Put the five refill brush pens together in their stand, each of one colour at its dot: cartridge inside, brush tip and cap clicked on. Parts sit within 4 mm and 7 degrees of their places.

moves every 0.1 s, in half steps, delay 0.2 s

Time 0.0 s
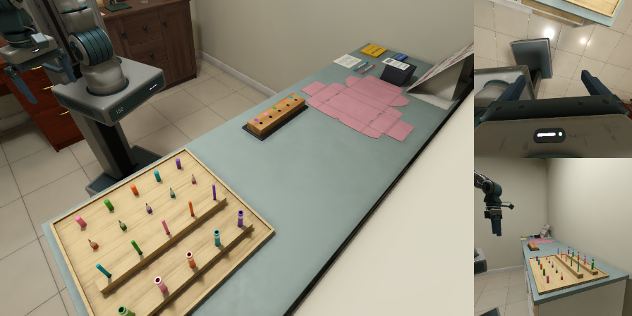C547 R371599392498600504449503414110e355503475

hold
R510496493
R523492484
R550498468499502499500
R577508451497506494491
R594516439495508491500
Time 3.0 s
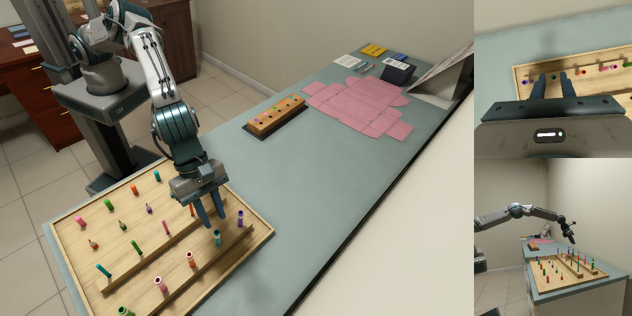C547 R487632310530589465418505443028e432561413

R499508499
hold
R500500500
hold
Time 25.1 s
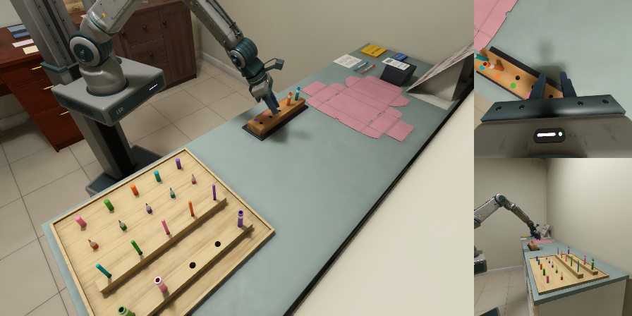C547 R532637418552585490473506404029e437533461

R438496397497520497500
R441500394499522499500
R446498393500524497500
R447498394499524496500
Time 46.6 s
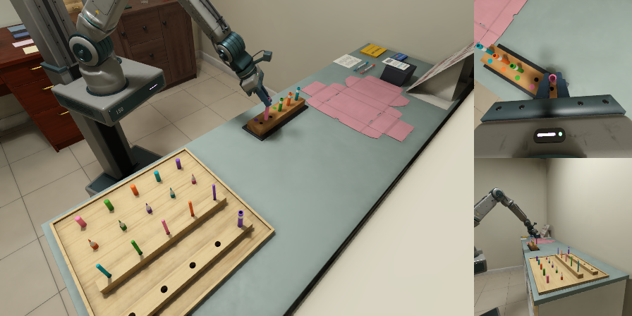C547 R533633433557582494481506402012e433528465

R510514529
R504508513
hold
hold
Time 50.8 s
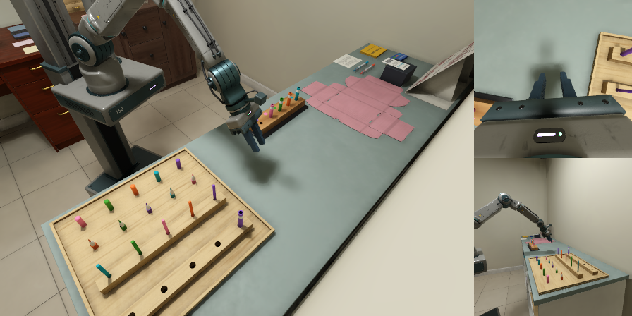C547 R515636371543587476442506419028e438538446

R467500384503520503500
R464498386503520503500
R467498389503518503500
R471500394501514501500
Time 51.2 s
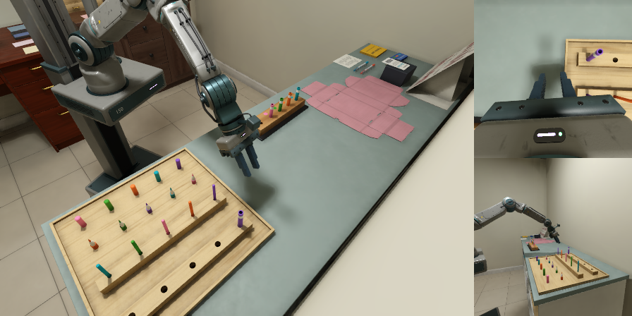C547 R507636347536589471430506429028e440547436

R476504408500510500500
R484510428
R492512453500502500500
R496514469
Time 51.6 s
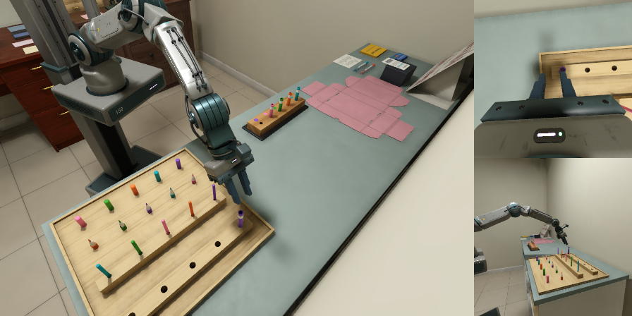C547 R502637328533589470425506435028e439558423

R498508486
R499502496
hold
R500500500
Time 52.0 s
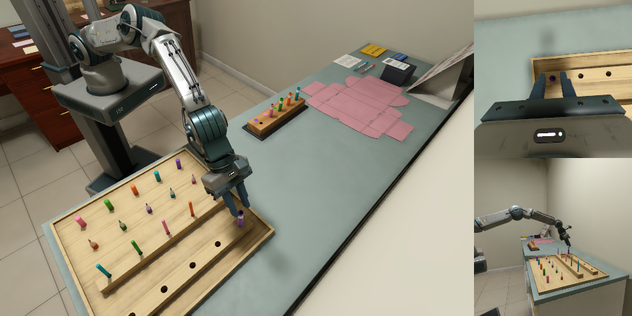C547 R501639324533589470424506435028e438562419

R500504500
R504520499
R509538498
R507546499
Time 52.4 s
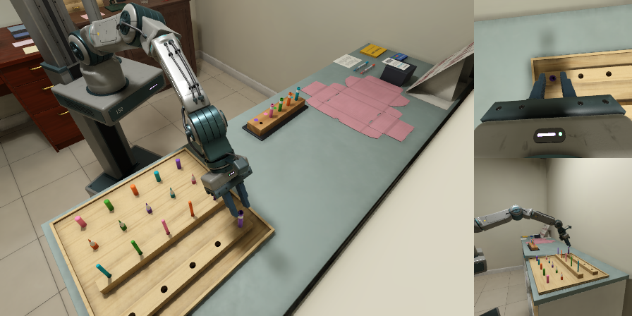C547 R502640324533589469424506435028e438563419

R503538500
R499520501
hold
hold
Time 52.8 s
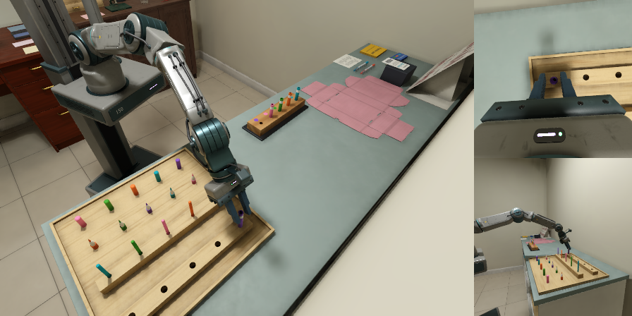C547 R502648324533589469424506435028e439567418

hold
R500500500500500500472
hold
hold
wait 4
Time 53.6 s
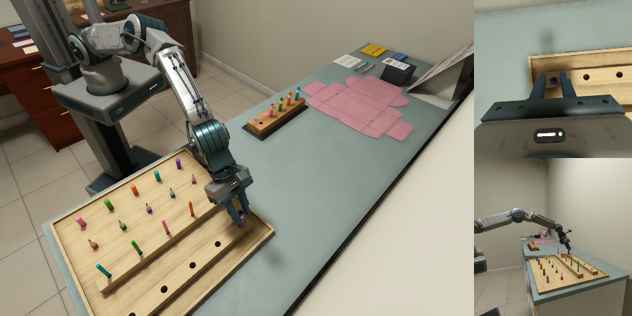C547 R502648324533589469424506435013e439567418

hold
R500492500
R500478500
R499468499
R497466497
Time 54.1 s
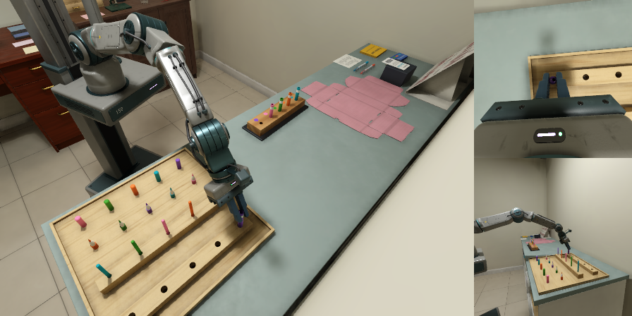C547 R502646323533589469424506435013e439566418

R499476496
R499488499
R500496500
hold
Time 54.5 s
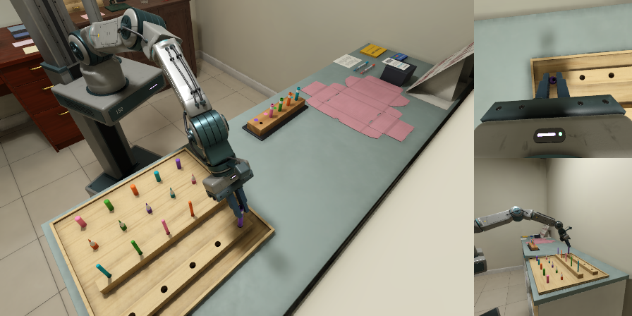C547 R502641323533589469424506435013e438564418

hold
R503488519e508486520
R508476541500498500500
R515474576500492500500
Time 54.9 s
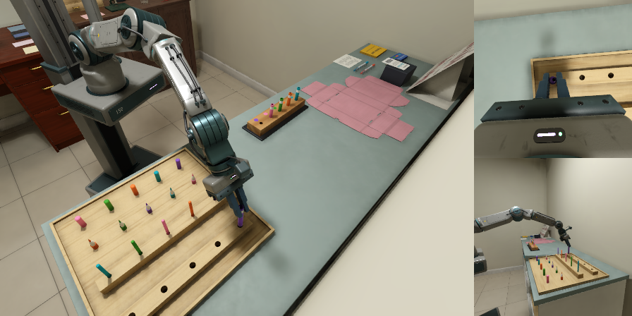C547 R502640324533589469424506435013e439563420

R515484597500488500500
R519492610499486501500
R520496614500484503500
R521498616501480501500
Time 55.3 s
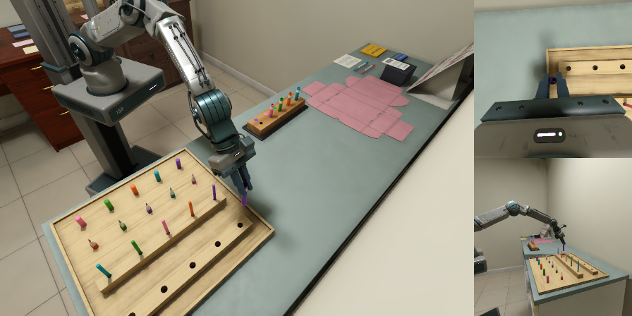C547 R506636343536589471429506429013e439550432

R521496616503478500500
R521494613500478500500e490458552
R520496611500478500500e492464551
R521498613501478501500
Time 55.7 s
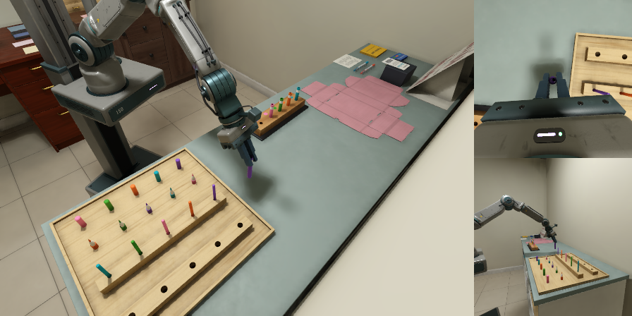C547 R512635369540589478443505418013e437539444

R523498614501476501500
R520496614500476500500
R517494611500478500500
R516494613500480500500
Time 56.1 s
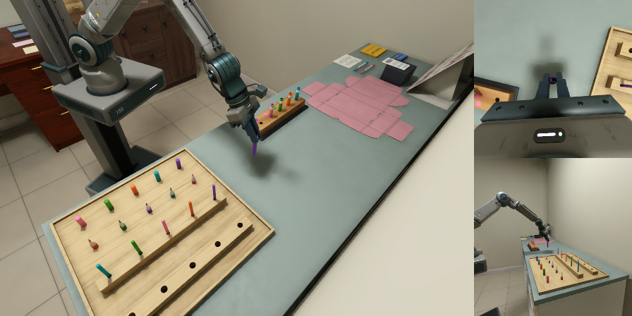C547 R517635390542589484455505411013e435532454

R520498617500480500500
R524502616500482500500
R525502607501486501500
R521504592501490501500
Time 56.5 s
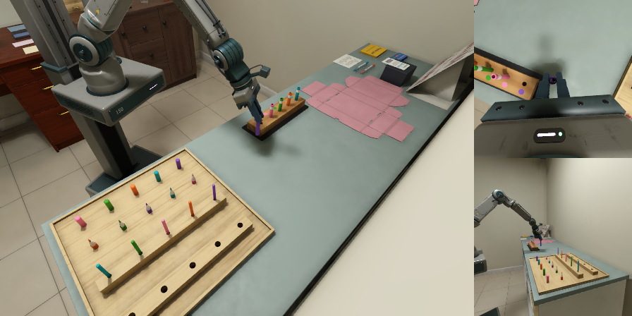C547 R522634414544589490469505405013e433528463

R518504573
R510508547501498499500
R506510527
R502508511
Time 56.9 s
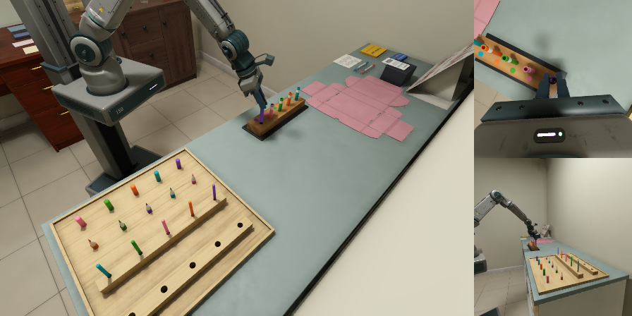C547 R526636431545589493473506404013e434529471

hold
hold
hold
R500510500
R499520501
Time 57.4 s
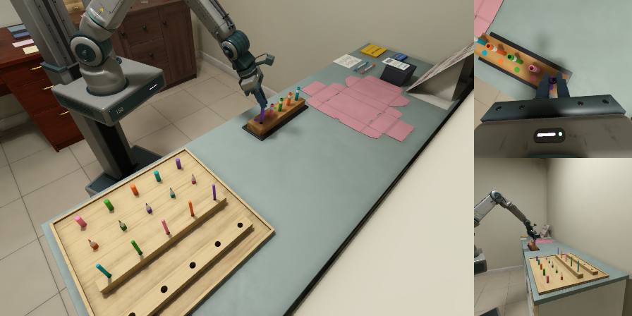C547 R526636432545589493473506404013e434529471

R499524499
R501518499
R500510500
hold
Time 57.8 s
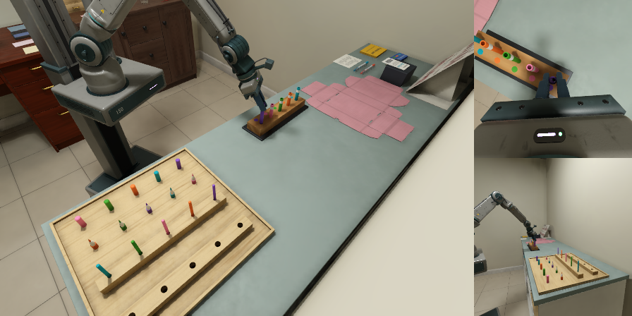C547 R526640432545589493473506404013e436531470

hold
R499518499
R499534499
R499536499
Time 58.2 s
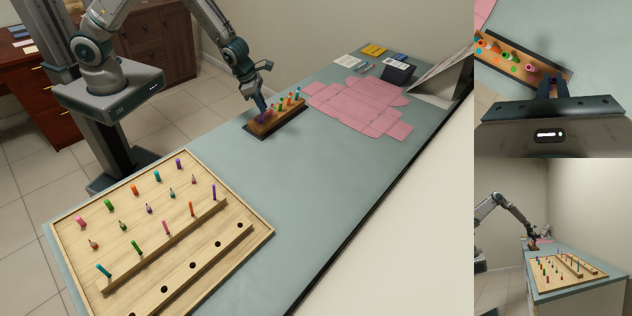C547 R526642432545589493473506404013e436531469

R499524499
hold
R500504500499500501515
hold
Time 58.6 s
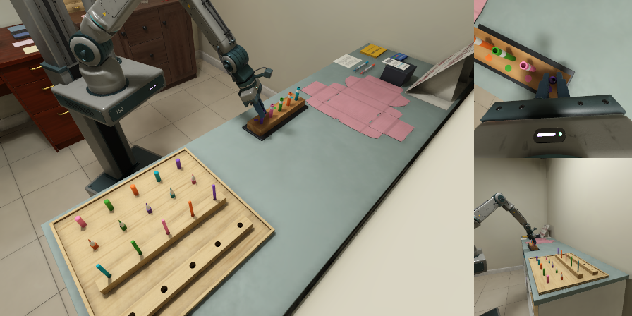C547 R526648432545589493473506404014e438534466

hold
hold
hold
hold
R499476499e492490512
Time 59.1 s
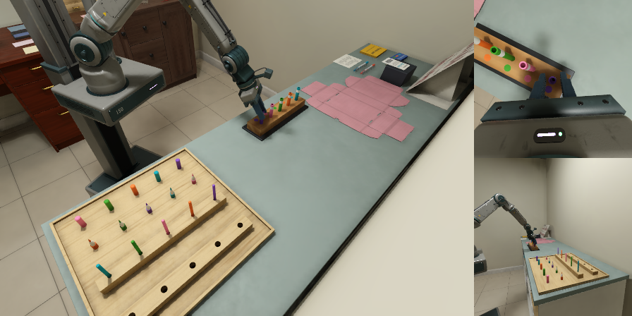C547 R526648432544589493473505404028e439534468

R497454497e484480518
R492448488e478474509
R483458475e476476495
R464474449500504500500e473476476
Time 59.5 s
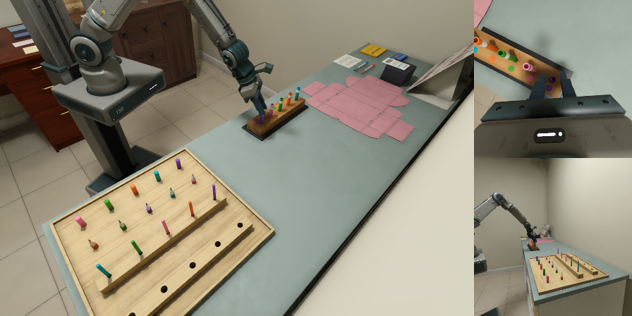C547 R525640431545589493473505404028e436530470

R448484425500510500500e471478462
R442494409500514500500e472482455
R442498404500516500500e475486452
R435500399500518500500e474486451
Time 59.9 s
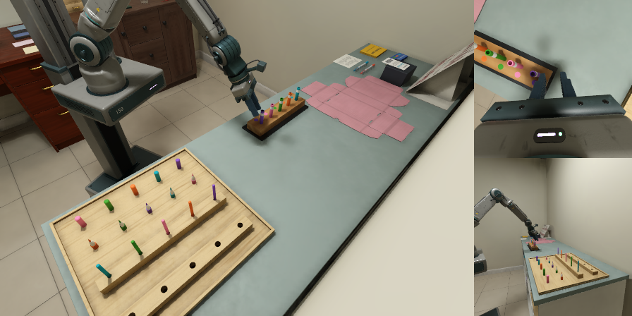C547 R516637417544589490467505406028e430526463

R428498397500520497503e471486450
R430496399499522499500e472490458
R434494401500522500495e478494464
R435494402500524500500
